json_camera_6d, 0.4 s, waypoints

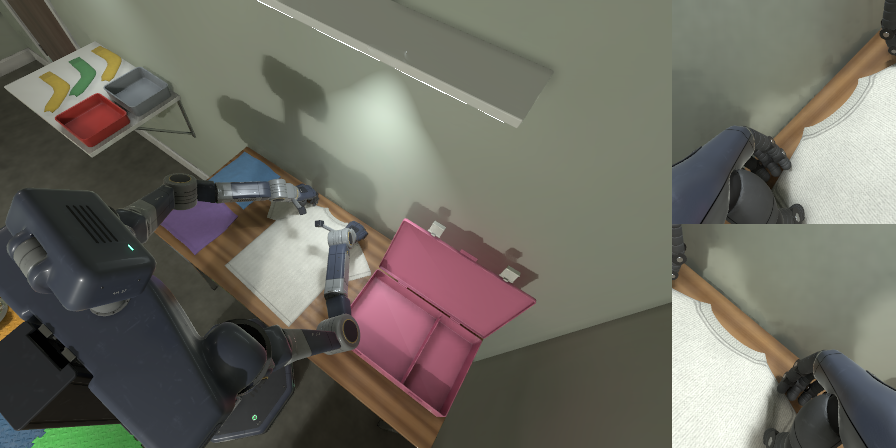R 53 59 1285, -5 47 88, 54 -73 42, 40, tips 15 19 124, 21 75 125, 4 75 125, -12 75 122, -27 77 109. L -114 -71 1348, -3 48 88, -75 57 -34, 40, tips 15 -20 124, 21 -74 126, 4 -74 125, -12 -75 122, -27 -77 109. Base. Camera 1161, 6 -49 -87
{"right": {"position": [0.053, 0.059, 1.285], "rotation": [-0.838, -0.498, 0.225, 0.544, -0.726, 0.421], "gripper": 0.040, "thumb": [0.015, 0.019, 0.124], "index": [0.021, 0.075, 0.125], "middle": [0.004, 0.075, 0.125], "ring": [-0.012, 0.075, 0.122], "little": [-0.027, 0.077, 0.109]}, "left": {"position": [-0.114, -0.071, 1.348], "rotation": [0.658, 0.672, -0.340, -0.752, 0.566, -0.338], "gripper": 0.040, "thumb": [0.015, -0.020, 0.124], "index": [0.021, -0.074, 0.126], "middle": [0.004, -0.074, 0.125], "ring": [-0.012, -0.075, 0.122], "little": [-0.027, -0.077, 0.109]}, "base": [0.000, 0.000, 0.000]}

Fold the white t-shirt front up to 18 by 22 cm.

{"right": {"position": [0.053, 0.062, 1.287], "rotation": [-0.838, -0.498, 0.225, 0.544, -0.726, 0.421], "gripper": 0.041, "thumb": [0.015, 0.019, 0.124], "index": [0.021, 0.075, 0.125], "middle": [0.004, 0.075, 0.125], "ring": [-0.012, 0.076, 0.122], "little": [-0.027, 0.077, 0.109]}, "left": {"position": [-0.115, -0.068, 1.351], "rotation": [0.659, 0.672, -0.339, -0.752, 0.566, -0.338], "gripper": 0.040, "thumb": [0.015, -0.020, 0.124], "index": [0.021, -0.073, 0.125], "middle": [0.004, -0.075, 0.125], "ring": [-0.012, -0.076, 0.122], "little": [-0.027, -0.077, 0.109]}, "base": [0.000, 0.000, 0.000]}
